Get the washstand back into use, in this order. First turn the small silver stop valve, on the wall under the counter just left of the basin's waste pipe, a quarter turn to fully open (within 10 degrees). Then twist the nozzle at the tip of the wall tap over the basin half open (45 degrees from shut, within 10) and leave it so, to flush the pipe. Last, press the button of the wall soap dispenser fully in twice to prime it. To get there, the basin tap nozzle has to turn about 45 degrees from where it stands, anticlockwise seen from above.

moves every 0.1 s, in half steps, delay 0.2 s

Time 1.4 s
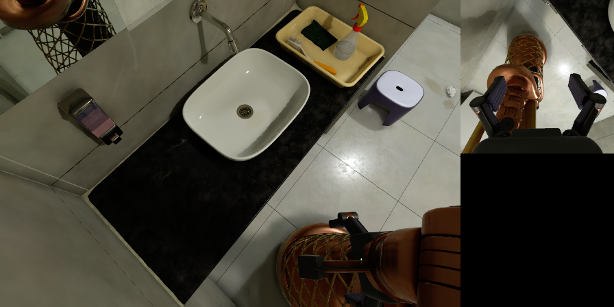C569 R545599243500600500494500600096e599540222

hold
R502504508502504504500
R505512522504512508500
R510520535507520514500
R513528545507526516500
R517528551509530520500
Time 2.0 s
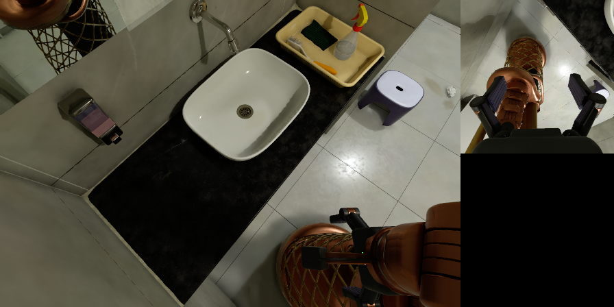C569 R546601246496600502499498600096e601540222

R515528553511532521500
R517528551511532521500
R517528551511530521500
R517526551511530521500
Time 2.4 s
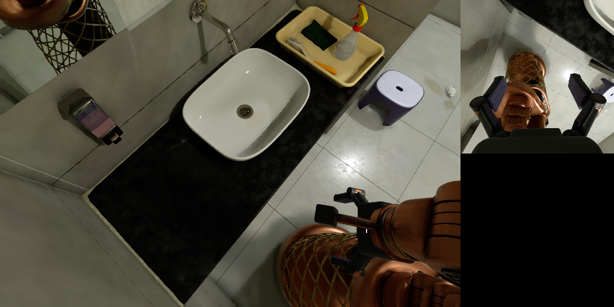C569 R548607256484598510521493598096e609542223

R515530551511532521500
R515528551511532521500
R517528551511532521500
R517526553511532521500
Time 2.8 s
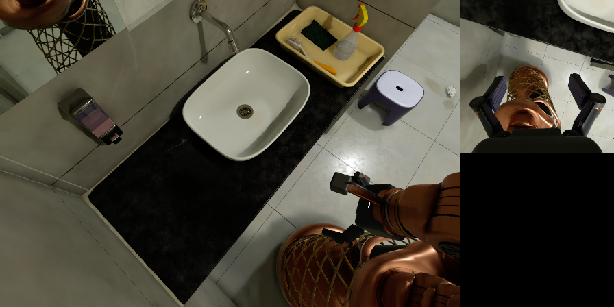C569 R551613267474594522543491590096e616544221

R517530553511530521500
R515526551511528519500
R517526545509528518500
R512518535507522516500
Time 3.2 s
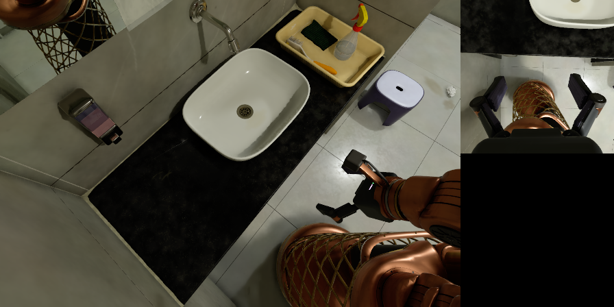C569 R555620278466588534563493578096e620548218

R509512525507516512500
R505506514
R502502506502504502500
hold
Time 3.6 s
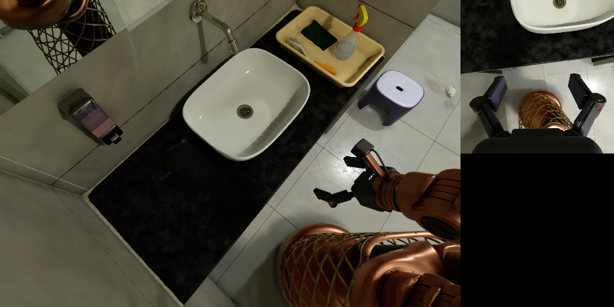C569 R557623285464583543573497568096e619550217

hold
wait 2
R500506500e498506498
R500514500e498514498
R500520500e500522498
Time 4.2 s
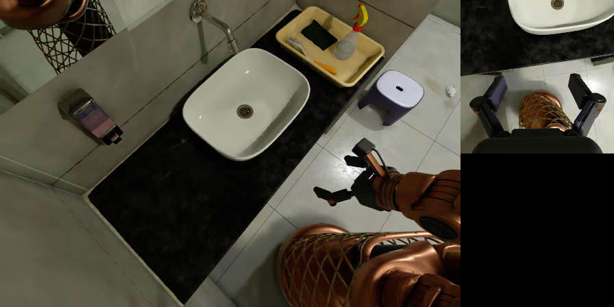C569 R557623285464582544574497567096e619550217

R500526500e500528498
R500534500e500534500
R500540500e500540500
R500544500e500544500
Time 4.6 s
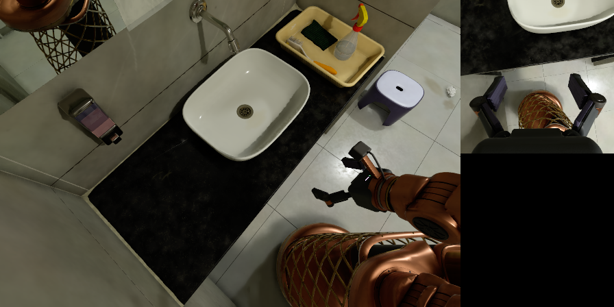C569 R557628285464582544574497567096e618555216

R500550500e500546500
R500554500e498546502
R500548500e500544500
R500544500e500544500
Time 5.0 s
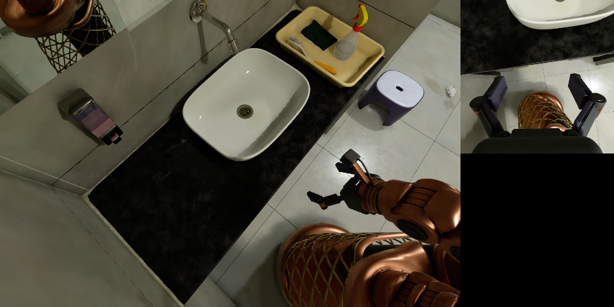C569 R557637285464582544574497567096e618563217

R500542500e502544500
R498546500e500544500
R500542500e500542500
R500542500e500542500
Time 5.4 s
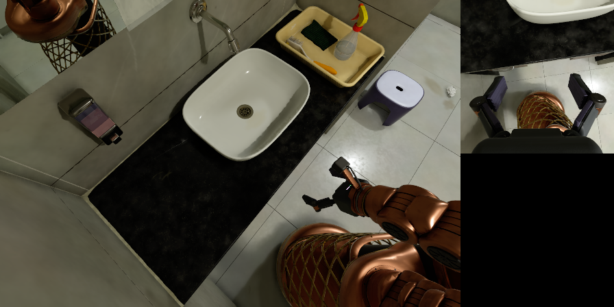C569 R557647285464582544574497567096e618573217

R500540500e502542500
R500544500e500544500
R500542500e500544498
R500544500e500544500
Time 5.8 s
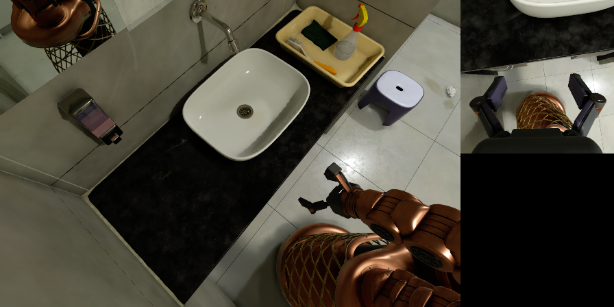C569 R557656285464582544574497567096e618582217

R500542500e500544500
R500546500e500546500
R500544500e500546500
R500546500e500546500
